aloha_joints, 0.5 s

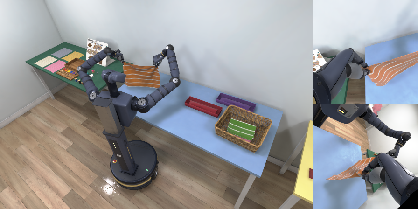R joints 105 40 -68 67 134 -103 -85, 534 -190 352, 24 28 -93, -58 81 9, 0, tips 11 39 125, 17 51 125, 6 45 63, -11 43 56, -22 42 51. L joints 122 49 -85 101 92 -82 60, 535 165 353, 3 -24 -97, -100 0 -3, 0, tips 13 -40 125, 17 -51 126, 7 -45 63, -10 -43 56, -22 -42 51. Torso joints 580. Base. Camera -918 -794 1336, 66 30 -69, 32 -94 -10
[2.132, 0.850, -1.487, 1.765, 1.607, -1.425, 1.053, 0.00, 0.013, -0.040, 0.125, 0.017, -0.051, 0.126, 0.007, -0.045, 0.063, -0.010, -0.043, 0.056, -0.022, -0.042, 0.051, 1.838, 0.706, -1.186, 1.165, 2.343, -1.793, -1.480, 0.00, 0.011, 0.039, 0.125, 0.017, 0.051, 0.125, 0.006, 0.045, 0.063, -0.011, 0.043, 0.056, -0.022, 0.042, 0.051, 0.580, 0.000, 0.000, 0.000]

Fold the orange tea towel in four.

[2.126, 0.846, -1.481, 1.743, 1.634, -1.432, 1.046, 0.00, 0.016, -0.054, 0.120, 0.018, -0.039, 0.121, 0.007, -0.045, 0.063, -0.011, -0.043, 0.056, -0.022, -0.042, 0.051, 1.857, 0.688, -1.197, 1.147, 2.327, -1.855, -1.647, 0.00, 0.016, 0.053, 0.121, 0.019, 0.039, 0.121, 0.006, 0.045, 0.063, -0.011, 0.044, 0.055, -0.021, 0.041, 0.051, 0.579, 0.000, 0.000, 0.000]
